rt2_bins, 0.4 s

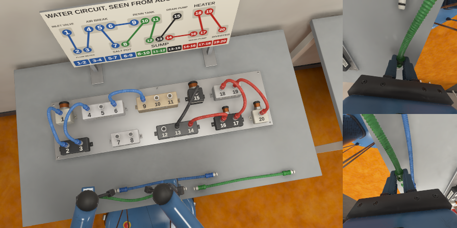R 211 -208 73, -6 -24 -97, 97 -23 0, 20. L 300 156 70, 5 23 -97, -97 24 0, 20. Base. Camera 273 -198 1361, 20 -7 -98, -33 -95 0

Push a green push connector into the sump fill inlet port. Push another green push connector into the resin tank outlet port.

0 128 128 128 129 128 128 255 128 128 128 128 128 128 255 138 57 101
